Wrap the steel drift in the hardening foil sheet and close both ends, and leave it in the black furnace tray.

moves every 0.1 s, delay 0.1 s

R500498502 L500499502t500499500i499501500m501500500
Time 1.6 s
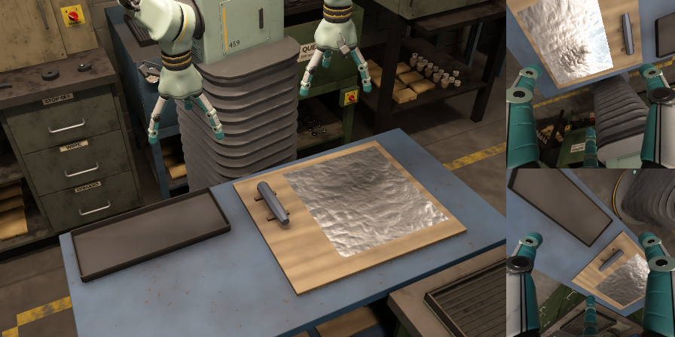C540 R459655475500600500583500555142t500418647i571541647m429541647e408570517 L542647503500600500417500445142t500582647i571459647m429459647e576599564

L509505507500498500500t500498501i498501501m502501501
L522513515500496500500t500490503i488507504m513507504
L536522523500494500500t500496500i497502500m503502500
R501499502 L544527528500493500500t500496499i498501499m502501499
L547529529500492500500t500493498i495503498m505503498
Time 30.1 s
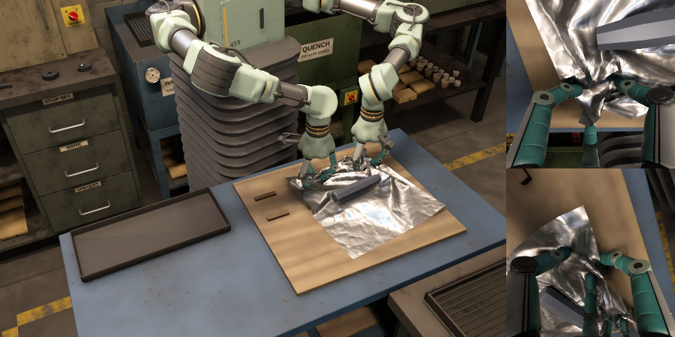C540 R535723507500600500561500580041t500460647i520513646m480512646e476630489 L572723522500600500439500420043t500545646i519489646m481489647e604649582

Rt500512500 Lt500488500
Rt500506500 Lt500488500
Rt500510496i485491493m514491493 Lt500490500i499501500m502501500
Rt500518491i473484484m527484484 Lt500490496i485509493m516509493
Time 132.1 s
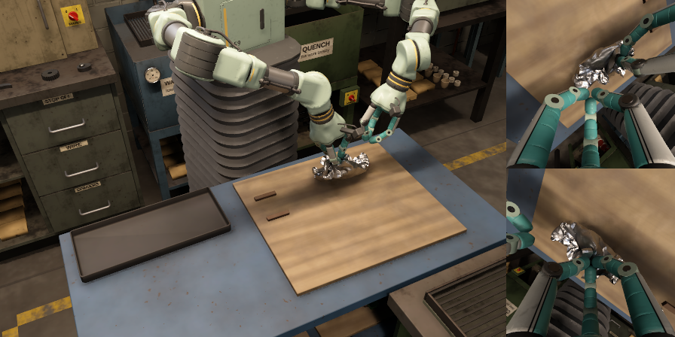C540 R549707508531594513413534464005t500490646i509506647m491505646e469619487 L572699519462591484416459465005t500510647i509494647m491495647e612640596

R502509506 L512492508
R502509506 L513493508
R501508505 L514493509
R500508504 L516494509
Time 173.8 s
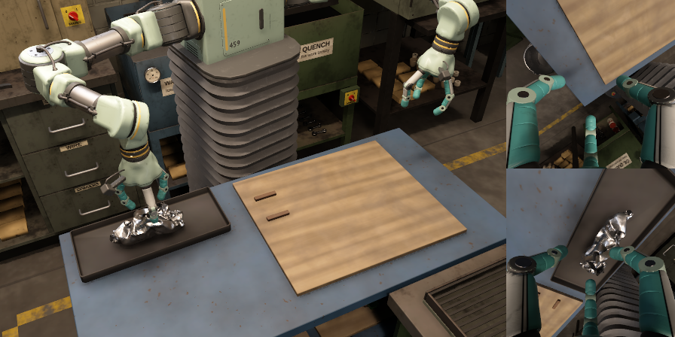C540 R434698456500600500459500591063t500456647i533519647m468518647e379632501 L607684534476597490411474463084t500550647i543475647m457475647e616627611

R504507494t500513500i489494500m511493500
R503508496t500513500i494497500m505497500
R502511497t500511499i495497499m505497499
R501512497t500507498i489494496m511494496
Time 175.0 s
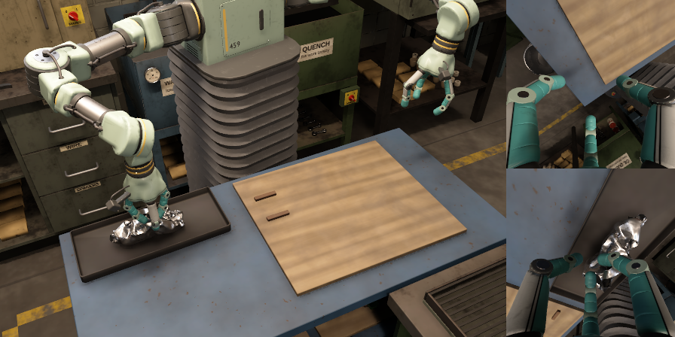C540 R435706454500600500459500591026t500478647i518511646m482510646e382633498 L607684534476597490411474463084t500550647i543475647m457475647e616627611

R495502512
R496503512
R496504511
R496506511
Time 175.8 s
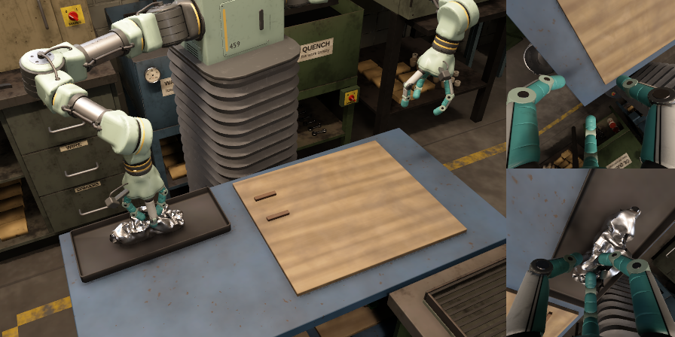C540 R433710460500600500459500591028t500478647i519511646m481511646e378635502 L607684534476597490411474463084t500550647i543475647m457475647e616627611

R497509508
R498509507
R498510506
R498510505
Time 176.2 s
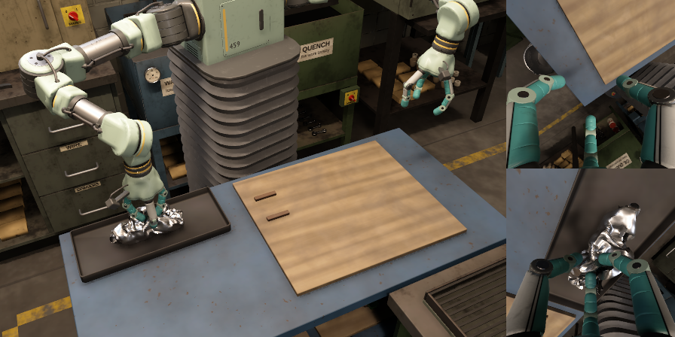C540 R432713462500600500459500591028t500478647i519511646m481511646e377636503 L607684534476597490411474463084t500550647i543475647m457475647e616627611

R498509505
R499506503
R499503502
hold
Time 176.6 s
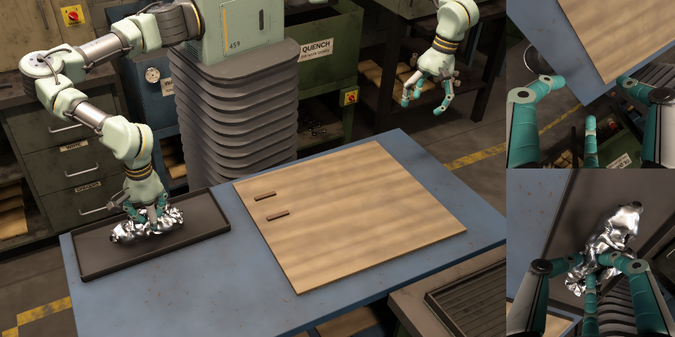C540 R431716463500600500459500591028t500478647i519511646m481511646e376637503 L607684534476597490411474463084t500550647i543475647m457475647e616627611

R500499502
R500497502
R500494502i500500501
R500491502
R500488502
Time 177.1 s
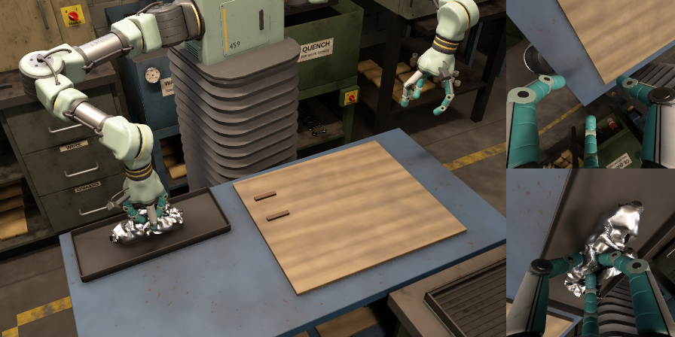C540 R431716463500600500459500591028t500478647i519511647m481511646e376637503 L607684534476597490411474463084t500550647i543475647m457475647e616627611

R501486502
R501485502i500500499
R501485502
R501485501
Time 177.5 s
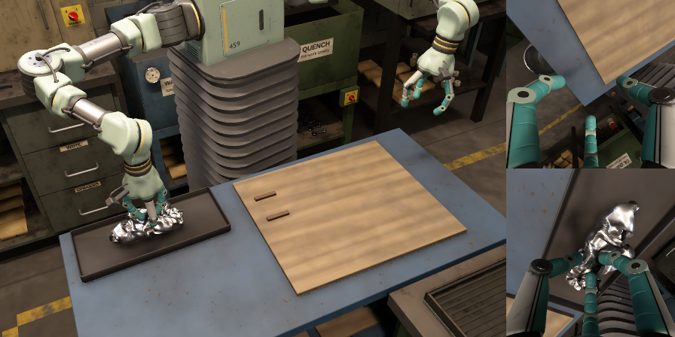C540 R431712463500600500459500591028t500478647i519511647m481511646e375636504 L607684534476597490411474463084t500550647i543475647m457475647e616627611

R501485501
R502486501
R503487502
R505487503
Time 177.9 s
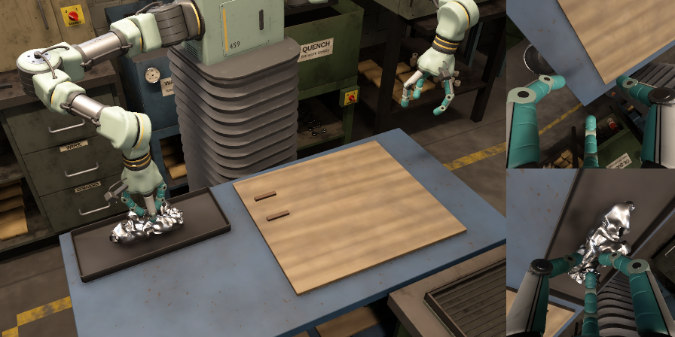C540 R432709463500600500459500591028t500478647i519511646m481511646e375636504 L607684534476597490411474463084t500550647i543475647m457475647e616627611

R507487503
R510487503
R512487503
R514487504
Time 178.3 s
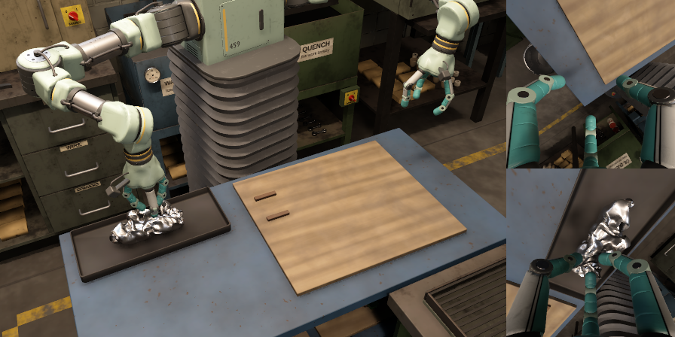C540 R433705463500600500459500591028t500478647i519511646m481511646e376635503 L607684534476597490411474463084t500550647i543475647m457475647e616627611

R514488504
R511491504
hold
hold
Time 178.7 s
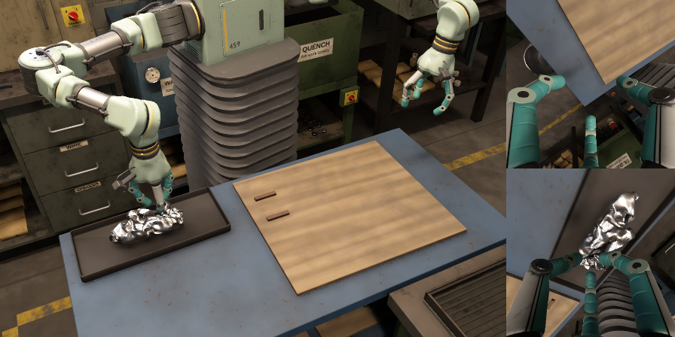C540 R438702464500600500459500591028t500478647i519511646m481511646e378634502 L607684534476597490411474463084t500550647i543475647m457475647e616627611

hold
hold
R505501505t500503500i498499500m502499500
R509505510t500505498i495497498m505497498
R513509513t500504500i498499500m502499500
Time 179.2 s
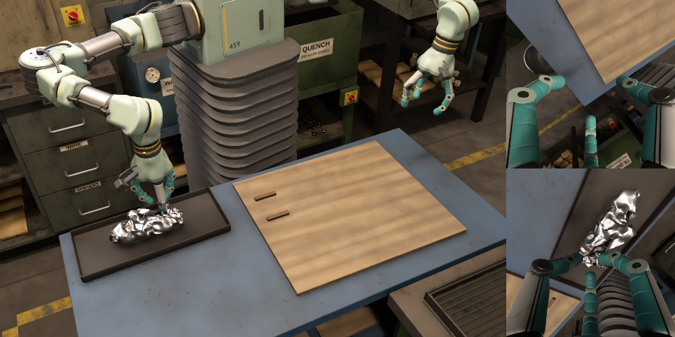C540 R439702465500600500459500591025t500479647i518510646m482510646e378633501 L607684534476597490411474463084t500550647i543475647m457475647e616627611

R514511513t500504501i497498501m503498501
R512511511t500503501i498499501
R508511509t500503500i496498500m504498500
R504512507t500506497i493496497m507496497
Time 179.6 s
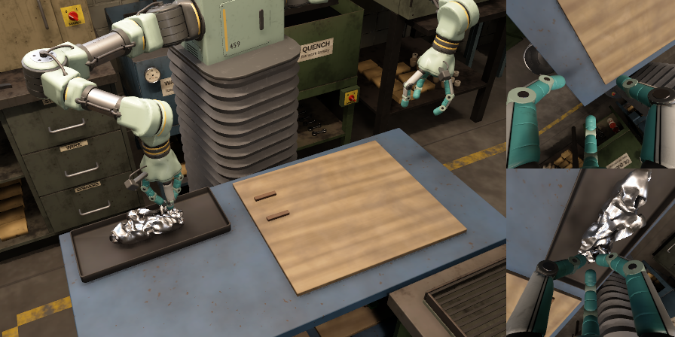C540 R443705468500600500459500591017t500484647i515508647m485508647e380634500 L607684534476597490411474463084t500550647i543475647m457475647e616627611

R501513505t500510495i489493494m511493494
R499514503t500501500i499499500m501499500e504501497
R498515502t500501500i499499499m502499499
R497515501t500495503i505503503m495503503
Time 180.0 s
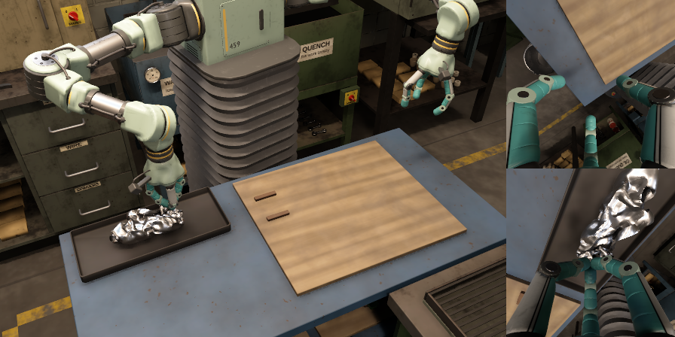C540 R443710469500600500459500591003t500490645i508505644m492504644e381635499 L607684534476597490411474463084t500550647i543475647m457475647e616627611

R496514501
R496513501
R497511501t500499500i501501501
R498508501
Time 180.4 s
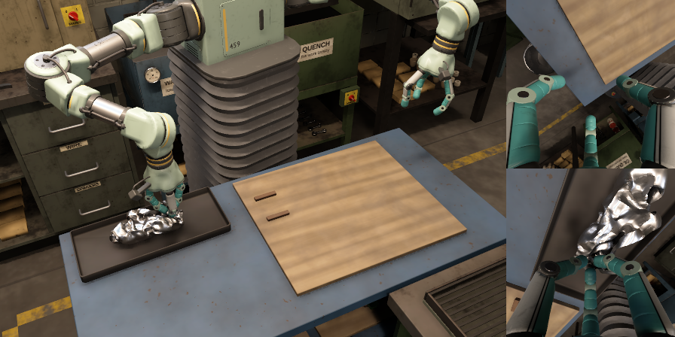C540 R442714469500600500459500591011t500486647i512507646m488507646e381636499 L607684534476597490411474463084t500550647i543475647m457475647e616627611

R498506501
hold
R499501501
R499498501
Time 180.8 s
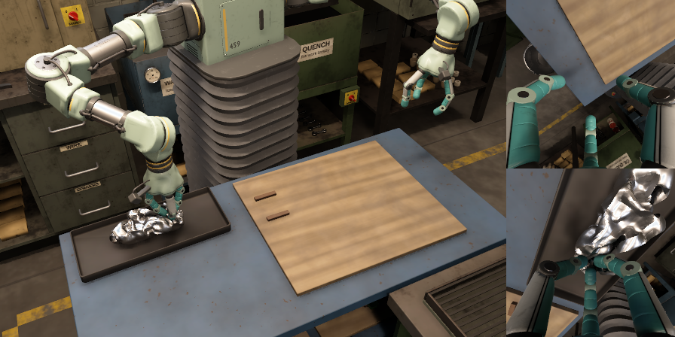C540 R442716469500600500459500591012t500486646i512507646m488507647e381636499 L607684535476597490411474463084t500550647i543475647m457475647e616627611

R499495501
R499490501
R499486501
R499482501
